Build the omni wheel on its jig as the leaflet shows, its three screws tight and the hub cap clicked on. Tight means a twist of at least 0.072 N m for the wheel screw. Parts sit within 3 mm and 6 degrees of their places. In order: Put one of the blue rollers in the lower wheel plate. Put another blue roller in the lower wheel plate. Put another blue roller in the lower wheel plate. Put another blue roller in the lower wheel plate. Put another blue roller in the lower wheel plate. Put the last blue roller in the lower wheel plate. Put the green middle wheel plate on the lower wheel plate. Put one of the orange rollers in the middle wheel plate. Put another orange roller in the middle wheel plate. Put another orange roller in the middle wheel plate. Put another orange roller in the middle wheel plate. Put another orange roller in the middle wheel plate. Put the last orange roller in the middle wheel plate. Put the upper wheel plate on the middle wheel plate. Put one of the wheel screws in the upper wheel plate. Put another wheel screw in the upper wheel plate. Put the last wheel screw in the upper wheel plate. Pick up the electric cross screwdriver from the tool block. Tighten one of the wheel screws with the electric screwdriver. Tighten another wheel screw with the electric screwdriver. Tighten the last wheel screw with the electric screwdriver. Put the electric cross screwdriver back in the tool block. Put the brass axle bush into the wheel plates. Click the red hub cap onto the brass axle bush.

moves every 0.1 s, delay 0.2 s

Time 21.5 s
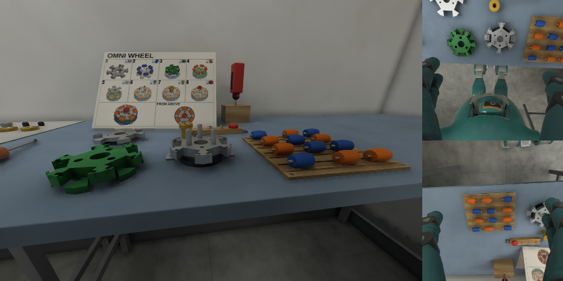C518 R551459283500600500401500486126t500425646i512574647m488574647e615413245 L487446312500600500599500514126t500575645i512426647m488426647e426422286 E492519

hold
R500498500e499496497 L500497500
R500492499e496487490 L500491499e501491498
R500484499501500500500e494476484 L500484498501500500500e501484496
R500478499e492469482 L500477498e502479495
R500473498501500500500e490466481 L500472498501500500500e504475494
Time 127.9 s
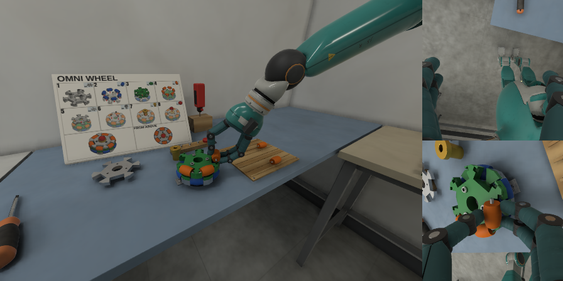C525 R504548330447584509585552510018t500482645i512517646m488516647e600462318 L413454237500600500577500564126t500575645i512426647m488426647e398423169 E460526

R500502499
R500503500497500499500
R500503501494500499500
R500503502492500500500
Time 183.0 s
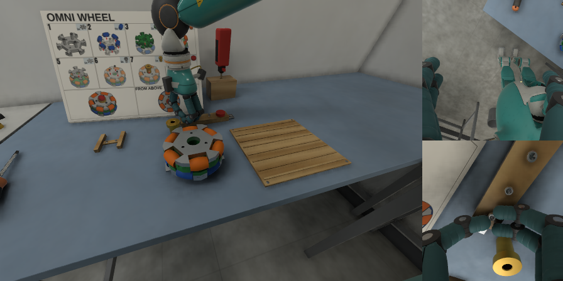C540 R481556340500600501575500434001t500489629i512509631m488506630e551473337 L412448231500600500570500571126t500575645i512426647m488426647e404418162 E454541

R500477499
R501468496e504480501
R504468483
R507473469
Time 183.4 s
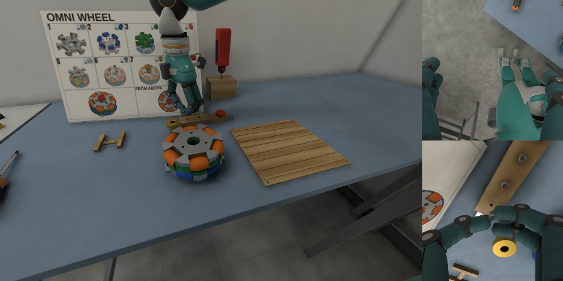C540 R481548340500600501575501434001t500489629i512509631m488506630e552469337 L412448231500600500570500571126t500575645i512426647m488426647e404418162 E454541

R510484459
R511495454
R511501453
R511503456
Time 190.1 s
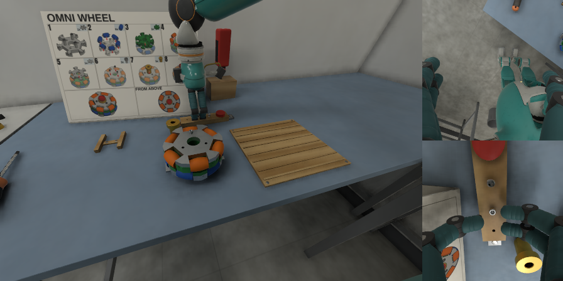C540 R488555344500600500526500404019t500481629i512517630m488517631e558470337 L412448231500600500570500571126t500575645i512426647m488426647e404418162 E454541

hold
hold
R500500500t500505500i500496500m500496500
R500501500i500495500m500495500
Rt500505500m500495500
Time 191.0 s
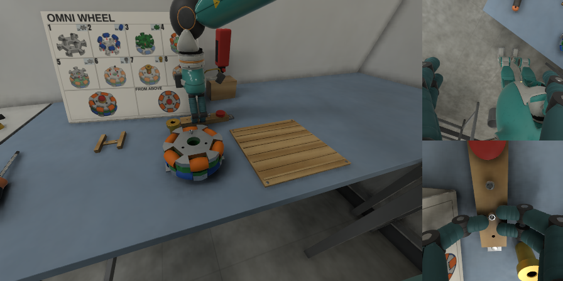C540 R488557343500600500526500404007t500487629i512511630m488511630e558472337 L412448231500600500570500571126t500575645i512426647m488426647e404418162 E454541

Rt500499500i500501500m500495500
Rt500500499i500499499m500500499
hold
Rt500502499i500497499m500501499
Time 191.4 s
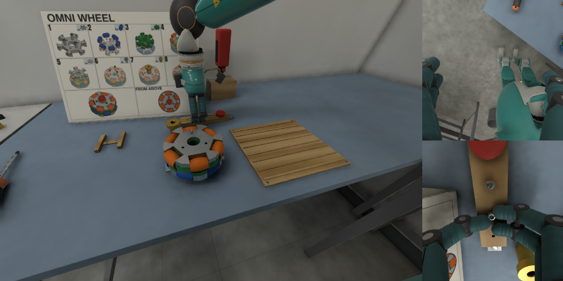C540 R488557343500600500526500404001t500488630i512509631m488505630e558472337 L412448231500600500570500571126t500575645i512426647m488426647e404418162 E454541

hold
hold
hold
hold
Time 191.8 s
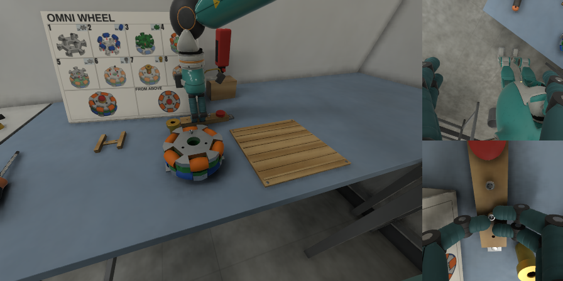C540 R488557343500600500526500404001t500489629i512508630m488507629e558472337 L412448231500600500570500571126t500575645i512426647m488426647e404418162 E454541

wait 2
R500497501e499495501
R500493501
R500490500
R500488499
R500481500
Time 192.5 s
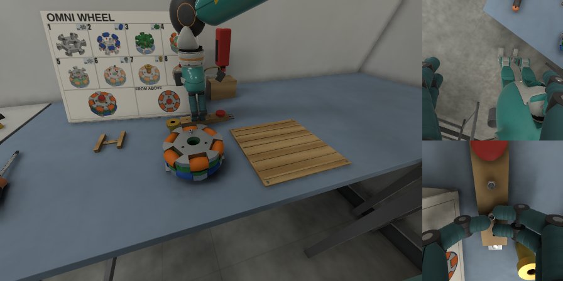C540 R489556344500600500526500404001t500489629i512508630m488506629e558470337 L412448231500600500570500571126t500575645i512426647m488426647e404418162 E454541

R500473499500499500500
R500469491500492500500
R500469483500484500500
R499479477500478500500
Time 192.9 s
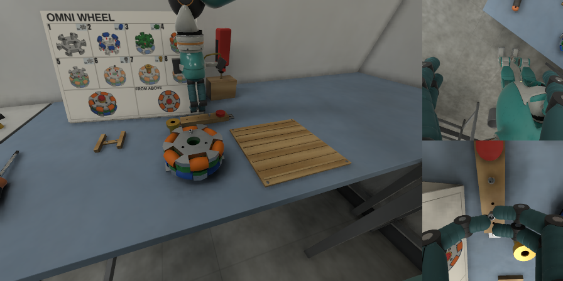C540 R488547343500600500527500404001t500489629i512508631m488506629e559466337 L412448231500600500570500571126t500575645i512426647m488426647e404418162 E454541

R499491474500475499500
R499499473499474499500
R499500474499474500500
R499500474500475500500
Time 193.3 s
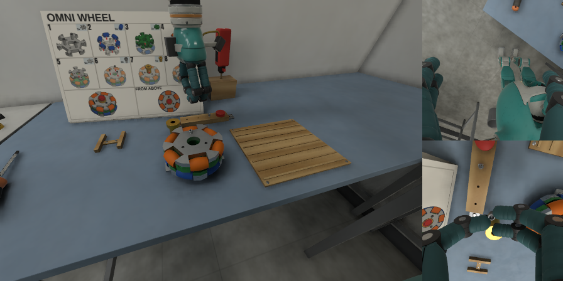C540 R488538334500600501555501416001t500489629i512508631m488506629e561461337 L412448231500600500570500571126t500575645i512426647m488426647e404418162 E454541

R499500474500475500500e493498500
R499501474499475500500e492498500
R498500474499475500500
R499500473500474500500
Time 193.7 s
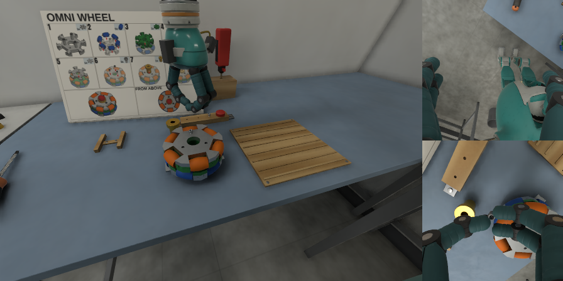C540 R488538322500600501583500444001t500489629i512508631m488506629e559461337 L412448231500600500570500571126t500575645i512426647m488426647e404418162 E454541

R499500474500474500500
R499501474500475500500
R500500474500475500500
R500501475500476500500
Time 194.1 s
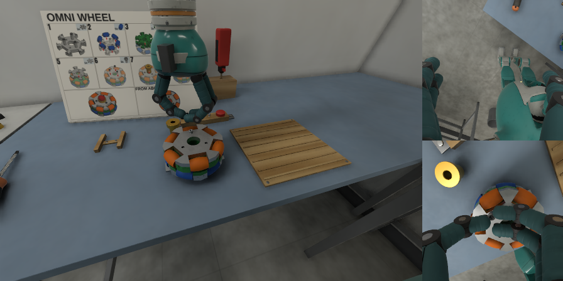C540 R487538310500600500598500480001t500489629i512508631m488506629e555462337 L412448231500600500570500571126t500575645i512426647m488426647e404418162 E454541

R499502478500478499500
R499505483499484499500
R500507489499490500500
R500505495
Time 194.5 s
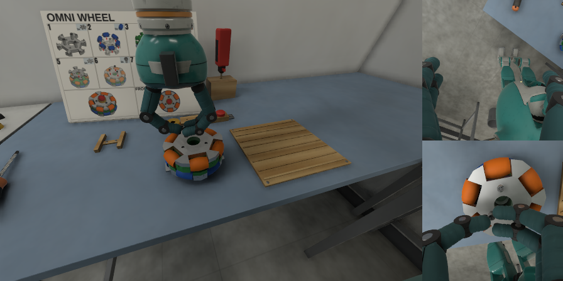C540 R487539300500600501599500517001t500489629i512508631m488506629e549464337 L412448231500600500570500571126t500575645i512426647m488426647e404418162 E454541

R500502499500499500500
hold
hold
R500503500
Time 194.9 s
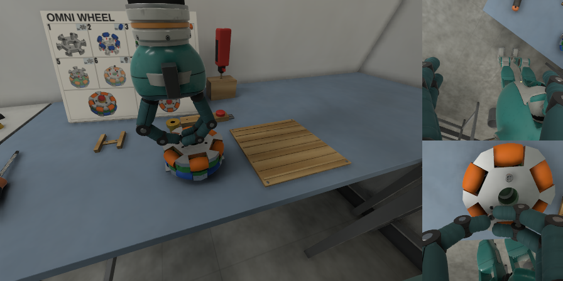C540 R487541297500600500597500526001t500489629i512508631m488506629e547465337 L412448231500600500570500571126t500575645i512426647m488426647e404418162 E454541

R501506500
R501506500
R500504500
R500503500
R500501500e499497500
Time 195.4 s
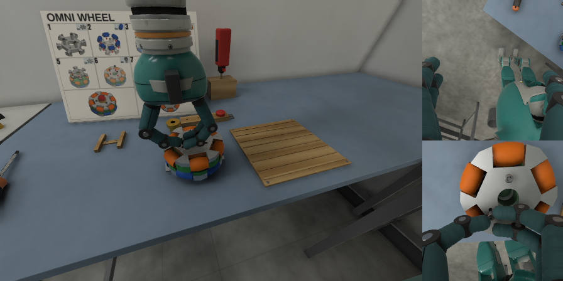C540 R487543297500600500597500526001t500489629i512508631m488506629e547466337 L412448231500600500570500571126t500575645i512426647m488426647e404418162 E454541

hold
hold
R500501500
R500502500
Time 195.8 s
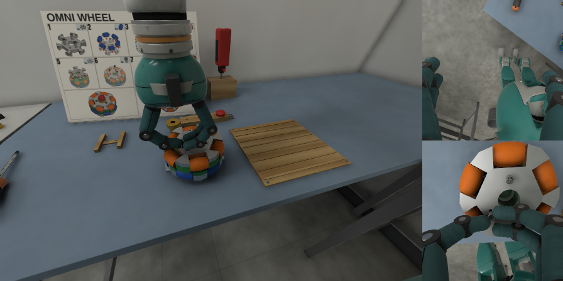C540 R487543297500600500597500526001t500489629i512508631m488506629e547466337 L412448231500600500570500571126t500575645i512426647m488426647e404418162 E454541

hold
R500502500
hold
R500502500
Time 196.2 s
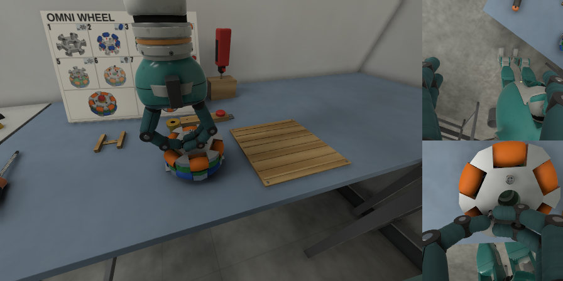C540 R487544297500600500597500526001t500489629i512508631m488506629e547466337 L412448231500600500570500571126t500575645i512426647m488426647e404418162 E454541

hold
hold
hold
Rt500501500i500498499
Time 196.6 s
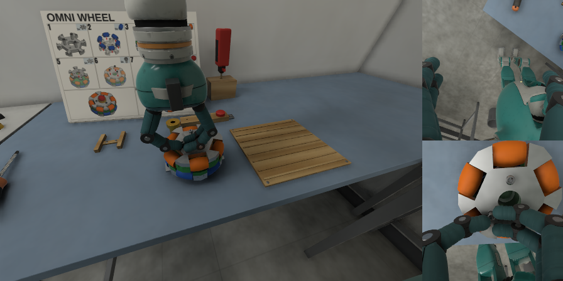C540 R487545297500600500597500526001t500489629i512508631m488506629e547467337 L412448231500600500570500571126t500575645i512426647m488426647e404418162 E454541

Rt500501500i500499500
Rt500498500i500502500m500502500
Rt500497500i500503500m500503500
Rt500496500i500504500m500505500
Rt500494500i500507500m500508501
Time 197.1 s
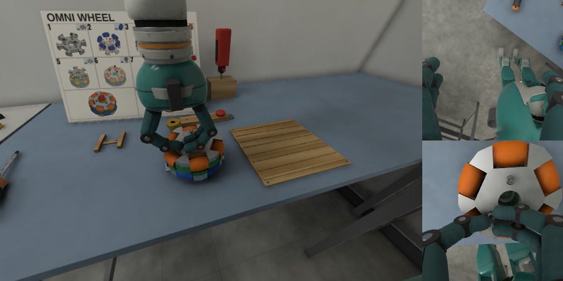C540 R487545297500600500597500526002t500488629i512509631m488507629e547467337 L412448231500600500570500571126t500575645i512426647m488426647e404418162 E454541

Rt500496500m500507501
Rm500506501
Rt500499500
hold
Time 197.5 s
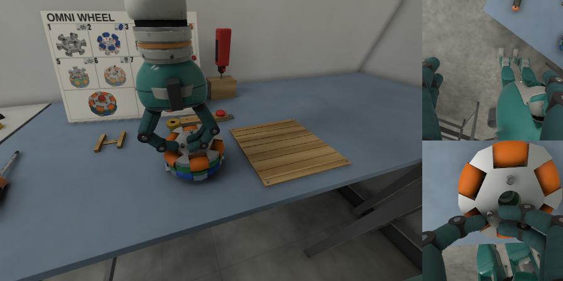C540 R487544297500600500597500526015t500483629i512515631m488514630e547467337 L412448231500600500570500571126t500575645i512426647m488426647e404418162 E454541

R500496500
R500488500
R501482505500505500500
R503479515500513500500
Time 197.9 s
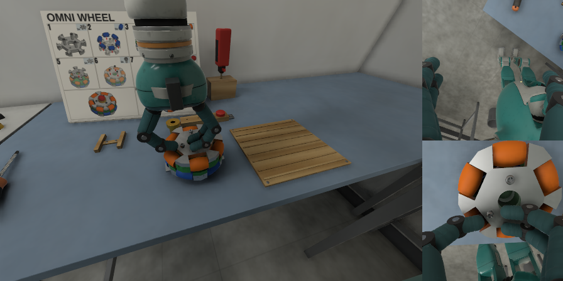C540 R487544297500600500597500526018t500482629i512517631m488517631e547466337 L412448231500600500570500571126t500575645i512426647m488426647e404418162 E454541

R505483525500522500500
R506491533500531500500
R507497538500535500500
R508499540500536500500
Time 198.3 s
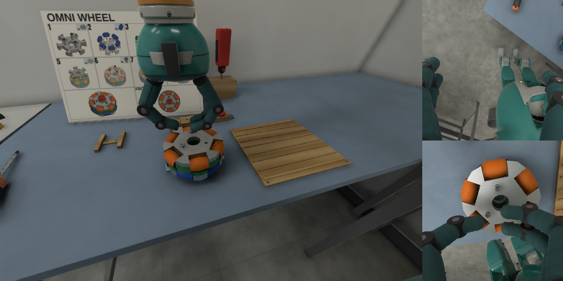C540 R488536303500600500600500507018t500482629i512517631m488517631e553461337 L412448231500600500570500571126t500575645i512426647m488426647e404418162 E454541

R508500540500536500500e519493498
R508500539500536500500
R508500539501536500500
R508502538501536500500
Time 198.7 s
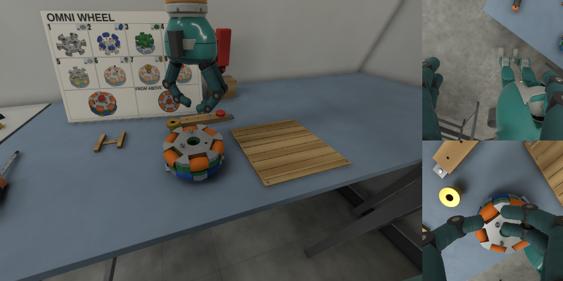C540 R492535320500600500589500454018t500482629i512517631m488517631e562459337 L412448231500600500570500571126t500575645i512426647m488426647e404418162 E454541

R507505537501535500500
R507513535500533500500
R506521528500526500500
R504527517500515500500
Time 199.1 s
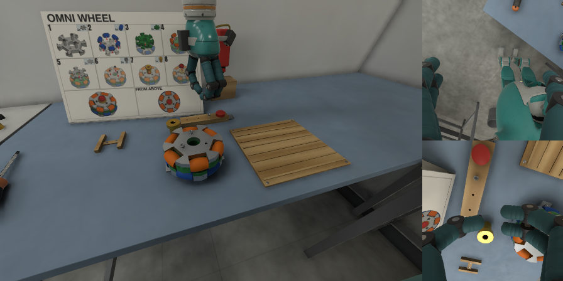C540 R495536337500600500551500414018t500482629i512517631m488517631e567459336 L412449231500600500570500571126t500575645i512426647m488426647e404418162 E454541

R502528508501507500500
R500525503
R500517500
hold
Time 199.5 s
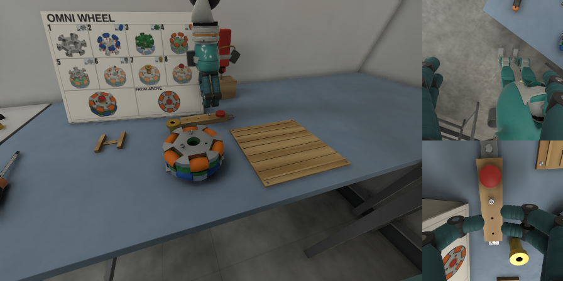C540 R497547346500600500526500404018t500482629i512517631m488517631e567464336 L412449231500600500570500571126t500575645i512426647m488426647e404418162 E454541

R501501500
hold
hold
R500508500
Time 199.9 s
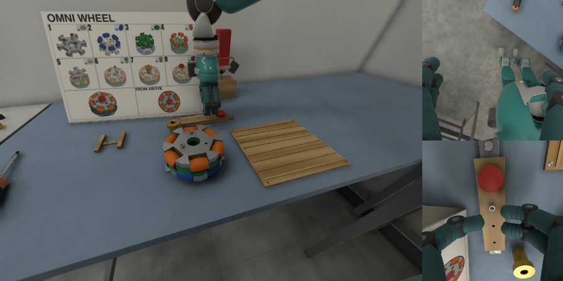C540 R497551346500600501526500403018t500482629i512517631m488517631e566466337 L412448231500600500570500571126t500575645i512426647m488426647e404418162 E454541

R500514501e496504501
R500514501
R499509500
R500505500
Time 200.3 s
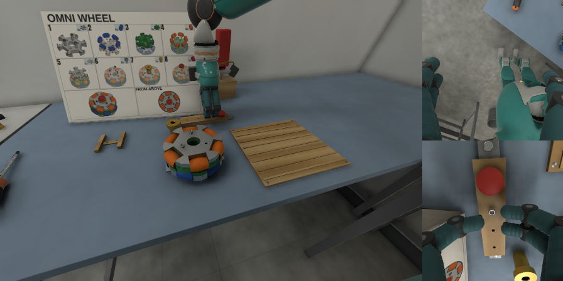C540 R497555346500600500526500403018t500482629i512517631m488517631e565467337 L412448231500600500570500571126t500575645i512426647m488426647e404418162 E454541

hold
hold
hold
R500501500t500506500i500495500m500495500
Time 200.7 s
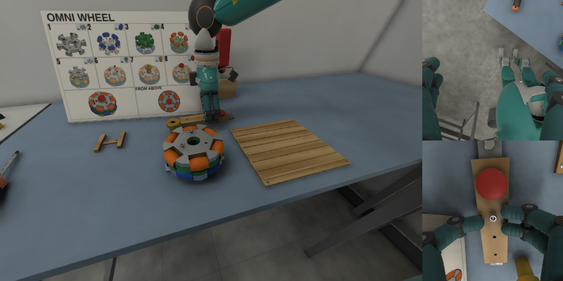C540 R497557346500600501526501403018t500482629i512517631m488517631e565468337 L412448231500600500570500571126t500575645i512426647m488426647e404418162 E454541

hold
R500501500i500495500m500495500
Rt500503500i500495500m500495500
Rt500503500i500495500m500495500
R500501500t500503500i500495500m500495500
